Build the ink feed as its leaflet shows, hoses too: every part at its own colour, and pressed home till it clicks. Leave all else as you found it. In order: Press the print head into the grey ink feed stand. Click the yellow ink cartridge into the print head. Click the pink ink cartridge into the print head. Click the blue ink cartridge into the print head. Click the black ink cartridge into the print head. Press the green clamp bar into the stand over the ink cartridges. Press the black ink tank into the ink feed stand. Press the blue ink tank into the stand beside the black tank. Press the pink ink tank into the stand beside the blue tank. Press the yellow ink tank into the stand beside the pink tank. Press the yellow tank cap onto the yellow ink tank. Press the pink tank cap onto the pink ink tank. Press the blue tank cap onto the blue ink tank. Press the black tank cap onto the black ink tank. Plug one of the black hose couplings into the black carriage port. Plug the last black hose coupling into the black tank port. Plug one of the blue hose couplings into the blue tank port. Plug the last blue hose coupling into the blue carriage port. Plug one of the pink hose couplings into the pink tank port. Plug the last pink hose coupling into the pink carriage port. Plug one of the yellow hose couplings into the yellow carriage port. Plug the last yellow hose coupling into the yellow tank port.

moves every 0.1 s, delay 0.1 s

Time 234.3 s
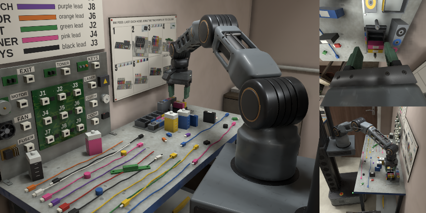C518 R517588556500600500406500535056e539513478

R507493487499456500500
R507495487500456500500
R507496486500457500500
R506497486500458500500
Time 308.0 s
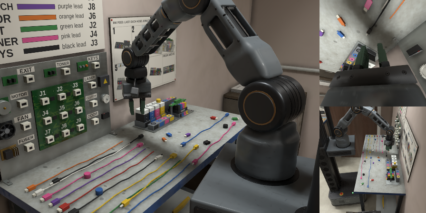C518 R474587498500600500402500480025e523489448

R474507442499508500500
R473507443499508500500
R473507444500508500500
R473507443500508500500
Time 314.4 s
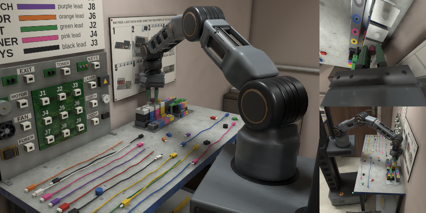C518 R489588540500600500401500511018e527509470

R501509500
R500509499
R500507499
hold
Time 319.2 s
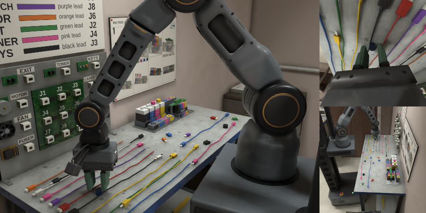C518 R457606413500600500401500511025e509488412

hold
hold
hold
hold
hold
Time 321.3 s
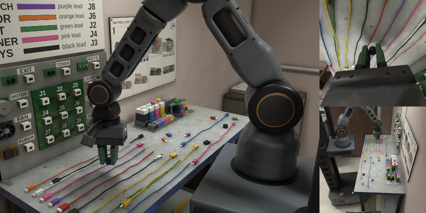C518 R462596434500600500401500511018e517483421

R513493561
R512492561
R512489562
R512487562
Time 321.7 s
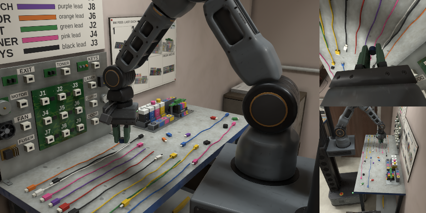C518 R468593460500600500401500511018e521483431

R512486561
R512487561
R512487561
R511488561
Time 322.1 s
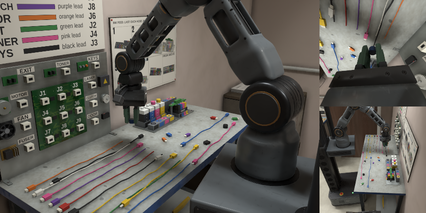C518 R473587485500600500401500511018e524485441

R510490561
R511492562
R512494561
R513497557
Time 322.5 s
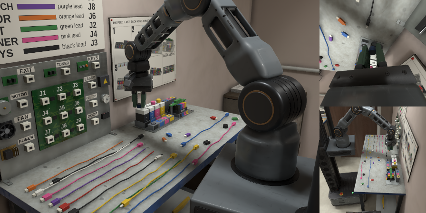C518 R478582511500600500401500511018e525492453

R511503546
R507512529
R504514514
R502511506
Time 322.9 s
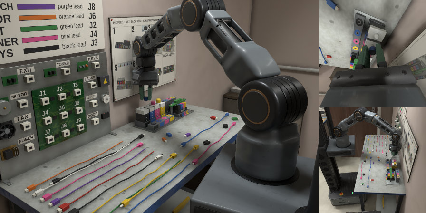C518 R483583530500600500401500511018e525502464

R501505502
hold
hold
R501502501
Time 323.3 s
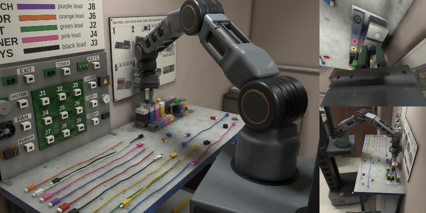C518 R483586532500600500401500511018e525504465

R502505502
R501508501
R500508500
R500509499
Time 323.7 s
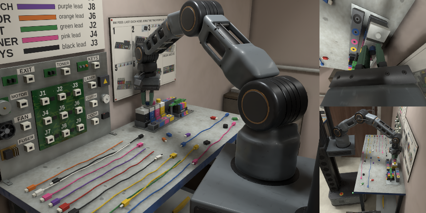C518 R484589532500600500401500511018e525505466

R500509500
R500506500
hold
R500503499
R500501500
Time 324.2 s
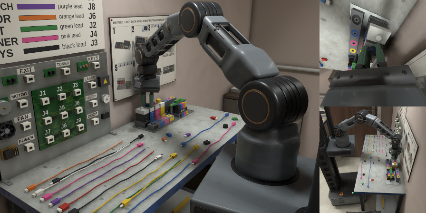C518 R484590533500600501401500510018e524506467

hold
hold
R500501500500500500514
R500501500500500500507
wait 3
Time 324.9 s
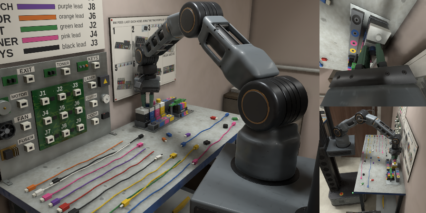C518 R484590533500600500401500510018e524506467

hold
hold
hold
R502489499500502500500
R507481498500505500500
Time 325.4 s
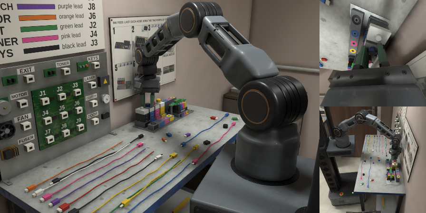C518 R484590533500600500401500511025e524506467

R521482497500515500500
R537491496499525500500
R550498496500535500500
R557503494500541500500
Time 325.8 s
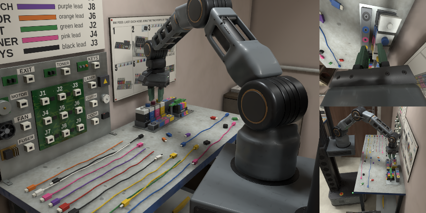C518 R495584531500600500407500537025e530499464

R559508491500543500500
R561511489500544500500
R562511489500543500500
R563512491499544500500
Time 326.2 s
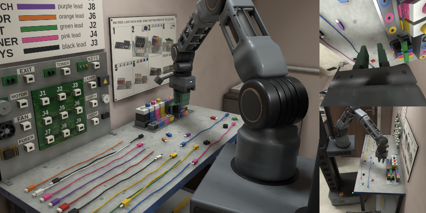C518 R520588527499600500447499585025e541491461

R563514493499544499500
R561516495500542499500
R556518494500539499500
R548519494500534500500
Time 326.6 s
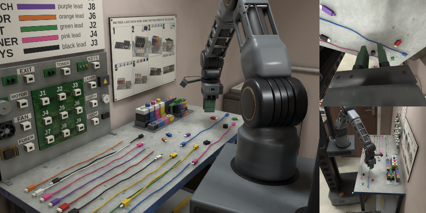C518 R547594524500600500508500600025e552488460

R531521495500522500500
R517521497500512499500
R506514499
R501507500
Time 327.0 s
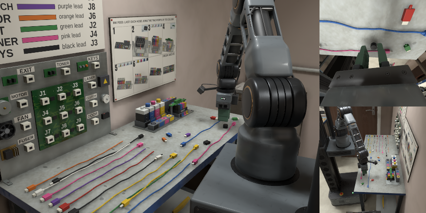C518 R558602522500600500536500593025e559490463

hold
hold
hold
R499511500500500500504
R498521500
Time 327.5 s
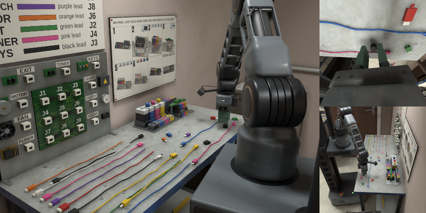C518 R558603522500600500536500593025e559491464

R498517500
hold
hold
R500500500
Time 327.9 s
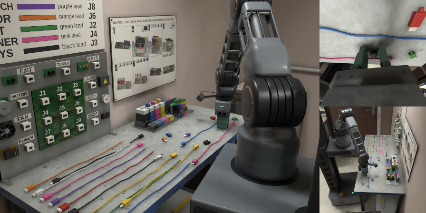C518 R558609522500600500536500593029e558494467

hold
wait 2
R500500500500500500471
hold
hold
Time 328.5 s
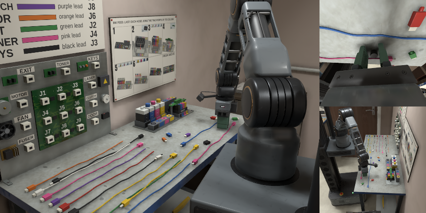C518 R558609522500600500536500593028e558494467

hold
hold
hold
R497494500500498500500
R494483500500496500500
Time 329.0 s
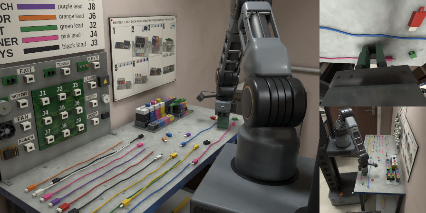C518 R558609522500600500536500593018e558494467

R484477500500487500500
R472476501500475500500
R460479501500465500500
R452479501500458500500
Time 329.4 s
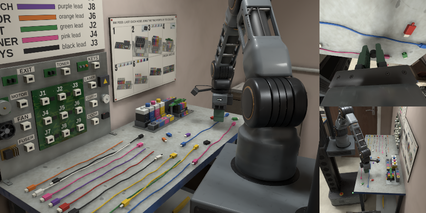C518 R551601522500600500517500599018e555490463

R449481499499455500500
R448483498499455500500
R448484499500455501500
R448483501500455501500
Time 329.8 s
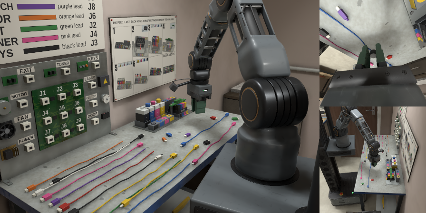C518 R530593522501600500455500589018e546488459

R448483503500455501500
R446484504500454500500
R445486503500454500500
R446489500500455500500
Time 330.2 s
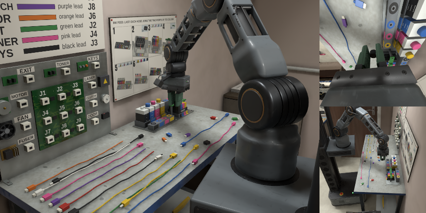C518 R508585523500600500409500542018e537490458

R449492500500457501500
R452495500500459501500
R462501500500467500500
R476509500500478500500
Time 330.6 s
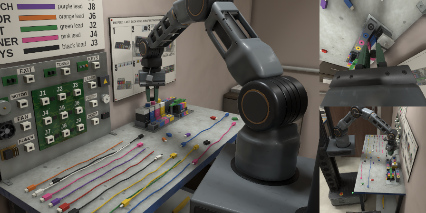C518 R486582524500600500402500480018e528495459

R489512501500489500500
R496509501
R499505500
hold
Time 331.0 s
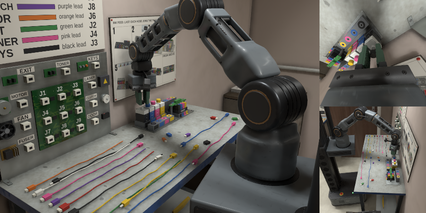C518 R479586524500600500409500459018e523500461

hold
hold
hold
R501502499
R501505498
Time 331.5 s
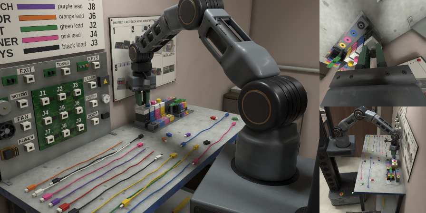C518 R479586524500600500409500460018e523500461

R500507498
R500508499
R500510500
R500510501
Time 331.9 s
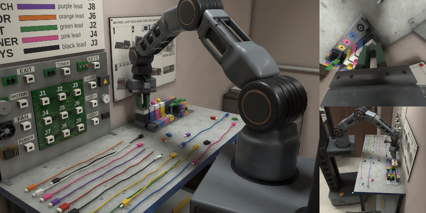C518 R479589523500600500408500460018e523500461

R500507501
hold
R500503501
R501501501
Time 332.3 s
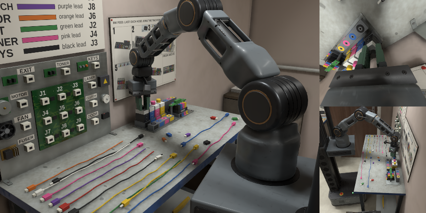C518 R480590523500600500408500460018e523501462

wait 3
R500501500500500500514
R500501500500500500507
hold
hold
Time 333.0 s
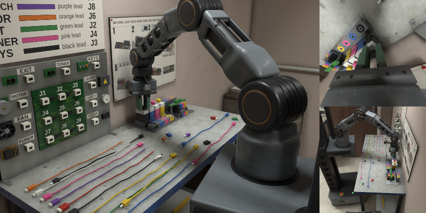C518 R480590523500600500408500460018e523501462

hold
hold
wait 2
R501488499500499500500
R503478497499498499500
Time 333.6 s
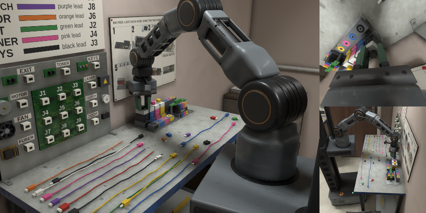C518 R480590523500600500409500460025e523501462

R511479487496491498500
R520489476493484496500
R530496464490475493500
R536500457489468490500
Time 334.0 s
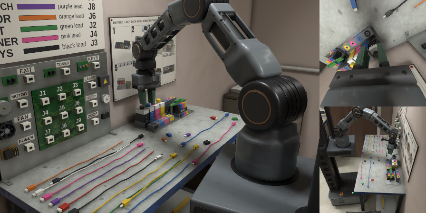C518 R486583516504600494417500445025e526495458

R533503458488463487500
R526504465489461485500
R516506474491462484500
R509507480493465484500
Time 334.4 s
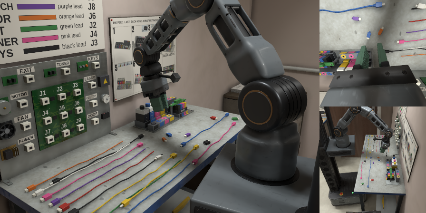C518 R498584500529595487457501410025e528490452

R504506486496473487500
R502505491498480490500
R501505493499481491500
R500506494500477489500
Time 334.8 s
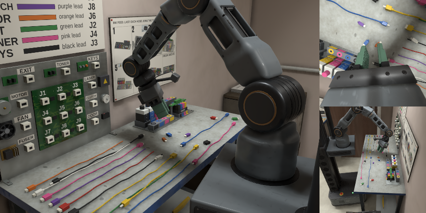C518 R500587495548588496493500400025e523490449

R496508493502470486500
R490510495504464484500
R480511501506462483500
R472511508509462484500
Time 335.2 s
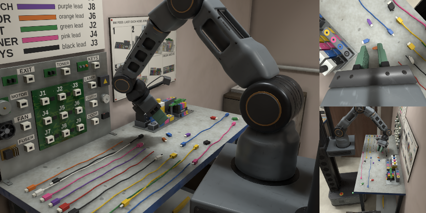C518 R497590492561575525538500408025e516492445

R465512514510465487500
R462513516510469490500
R471516512507479493500
R484518507504488497500
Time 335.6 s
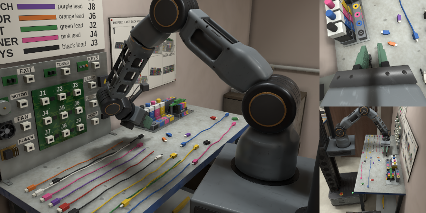C518 R483596498552559562577500436025e505500441

R493513504
R498507501501499500500
hold
hold
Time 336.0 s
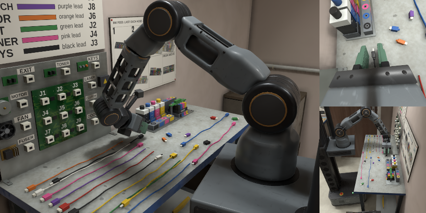C518 R480601499549556567581499441025e501505441

hold
hold
R499510502500499500500
R498518503500498500500
R499515502
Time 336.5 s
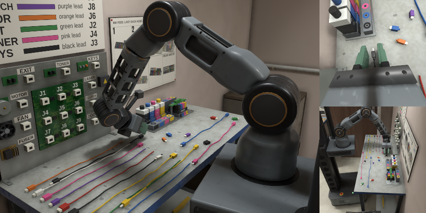C518 R480602499549556567581500442025e500506442

hold
hold
hold
R500500500500500500475
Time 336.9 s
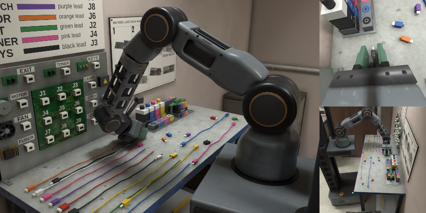C518 R479606500548556568582500443025e499509443

hold
hold
hold
hold
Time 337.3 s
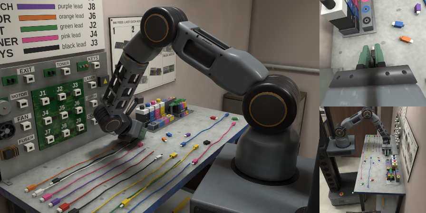C518 R479606500548556568582500443012e499509443

hold
R500498499
R498487496
R497473493499500501500
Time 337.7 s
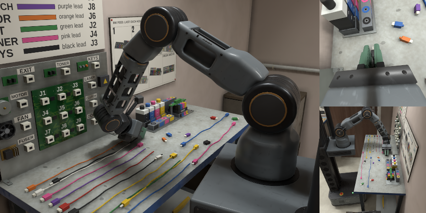C518 R479605500548556568582500443011e499509442

R497459490496501502500
R499452487494502503500
R504450485492504503500
R512454485490506502500
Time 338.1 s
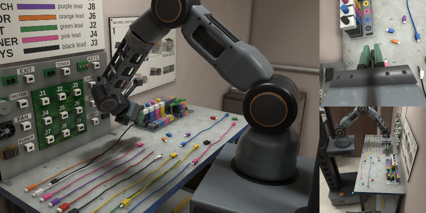C518 R479588495547561564581499441011e506497437

R521463486488509501500
R530473486487512501500
R538480485488513503500
R545485484488513505500
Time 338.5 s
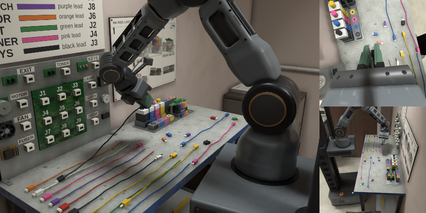C518 R488573488552572546573491432011e518485433

R553490485488514508500
R558494487489516511500
R561497488492517514500
R563498488494517517500
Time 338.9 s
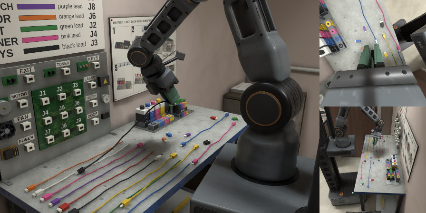C518 R511569482548585523559488420011e535476429

R561499491497516519500
R556500496500516519500
R547501504503514518500
R538503513505511517500
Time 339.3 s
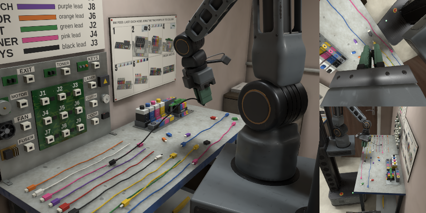C518 R535569479527596512541500409011e554470417

R523503525508509518500
R509503536511509520500
R495504543512510522500
R484505546511512525500
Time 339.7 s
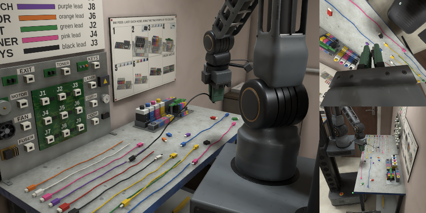C518 R542571491501598522525521405011e558470414

R476505547509514525500
R471505548507515525500
R470504547503516524500
R471503545500516523500
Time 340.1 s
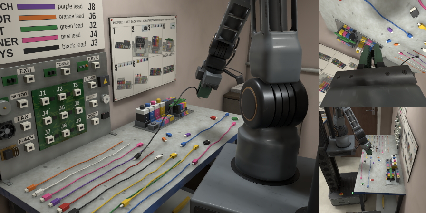C518 R532573510474590535495535406011e556472427

R469503544497517521500
R466504545495517519500
R464504546493517516500
R465504548491516513500
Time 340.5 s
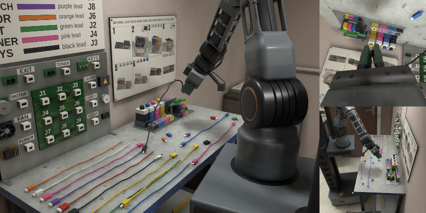C518 R519574529458582539464524410011e553478443

R465507549490514510500
R466511548490512507500
R471517543491509505500
R478523535493506503500
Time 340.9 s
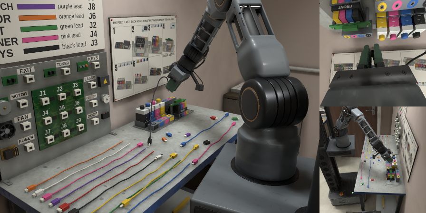C518 R505577549455582535445506417011e546489460

R486526523496503502500
R492525511
R497518504
R499510502
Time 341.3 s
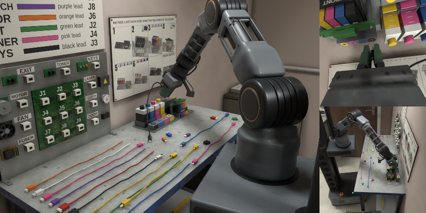C518 R500587557454583533442500419011e542501471

R500504501
hold
R500500499499500500500
R500500500
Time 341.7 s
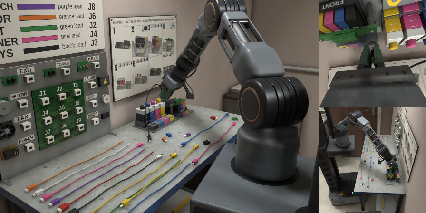C518 R500589557454583533442500419011e542502472

hold
hold
hold
R500503500
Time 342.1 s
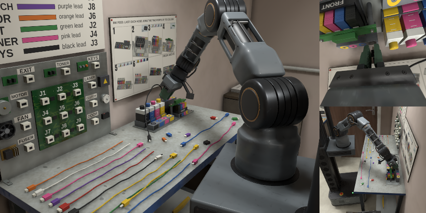C518 R500589558454583532442500419011e542503472

R500507500
R500509500
R500510500
R499511500
